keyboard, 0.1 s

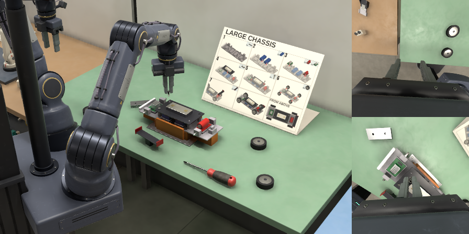R -38 971 1688, 1 100 0, 98 -1 19, 8. L -491 884 1879, 0 100 0, 79 0 -62, 48. Base. Camera 1101, -1 54 84, 100 1 0

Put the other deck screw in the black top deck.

R> d10 r2 s7 q9 x8
